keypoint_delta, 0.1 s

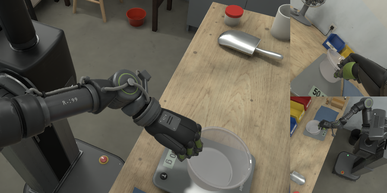R 95 602 327, 26 96 -12, 87 -29 -40, 0, tips 16 44 113, 25 59 112, 9 59 114, -12 48 55, -26 46 51. Camera 696, -1 79 62, 100 1 0

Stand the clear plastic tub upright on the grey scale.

R493509503511498495511496496t505520492i498488495m498489495r500500500l500500500
